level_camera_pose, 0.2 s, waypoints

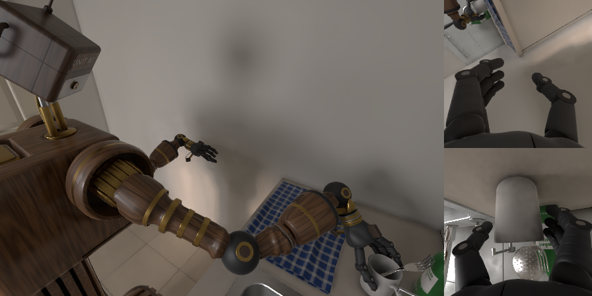R 434 588 376, 41 71 -57, 81 0 59, 93, tips 0 -56 145, 23 55 147, 0 55 147, -23 55 147. L -58 587 1033, 84 28 -46, 4 82 57, 49, tips 0 34 145, 23 -33 147, 0 -32 147, -23 -33 147. Camera 1569, -1 45 89, 100 2 0
R609647344541571443581500559093t500500500i500500500m500500500r500500500 L485647508584528454504582557049t500500500i500500500m500500500r500500500

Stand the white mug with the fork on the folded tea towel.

R609647344541571443581500559086t500502500i500495500m500496500r500497500
